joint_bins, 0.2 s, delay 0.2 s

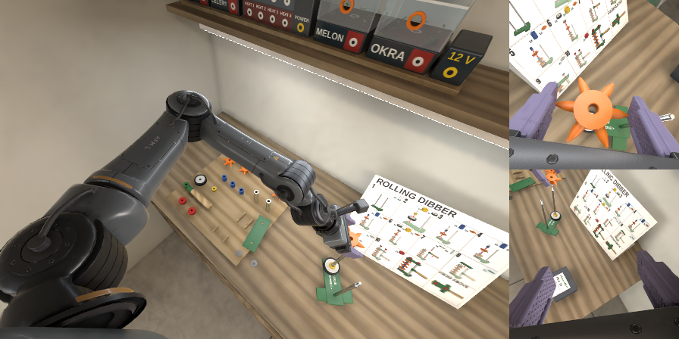R joints 145 64 -131 80 -65 55 -151, 543 -399 553, 30 66 -69, 94 -10 32, 94. L joints 84 50 -100 117 -34 -29 -75, 540 96 256, 57 -42 -71, -59 -80 0, 81. Torso joints 672. Base. Camera 200 63 838, 32 52 -79, 85 -53 0

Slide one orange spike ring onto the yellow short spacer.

128 128 128 128 128 128 128 255 127 125 128 127 127 126 130 184 128 128 128 128
